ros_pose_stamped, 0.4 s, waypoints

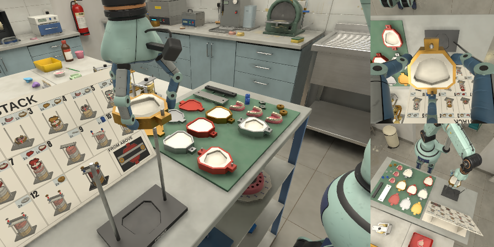R 357 376 284, 0 -1 -100, 51 86 -1, 93, tips 0 -49 146, 42 23 146, -57 33 147. Base. Camera 49 588 476, 59 -61 -53, -74 -67 -5
pose: {position: {x: 0.3571, y: 0.3764, z: 0.2837}, orientation: {x: 0.262, y: 0.965, z: -0.004, w: 0.002}}
gripper: {position: 0.0927}
thumb: {thumb_x: 0.0000, thumb_y: -0.0491, thumb_z: 0.1463}
index: {index_x: 0.0420, index_y: 0.0226, index_z: 0.1462}
middle: {middle_x: -0.0575, middle_y: 0.0327, middle_z: 0.1472}
base: {forward: 0.0000, left: 0.0000, turn_left: 0.000}

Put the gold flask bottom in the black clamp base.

pose: {position: {x: 0.3601, y: 0.4222, z: 0.2129}, orientation: {x: 0.265, y: 0.964, z: 0.000, w: 0.004}}
gripper: {position: 0.0778}
thumb: {thumb_x: 0.0000, thumb_y: -0.0191, thumb_z: 0.1388}
index: {index_x: -0.0024, index_y: 0.0031, index_z: 0.1282}
middle: {middle_x: -0.0085, middle_y: 0.0063, middle_z: 0.1382}
base: {forward: -0.0002, left: 0.0000, turn_left: 0.000}
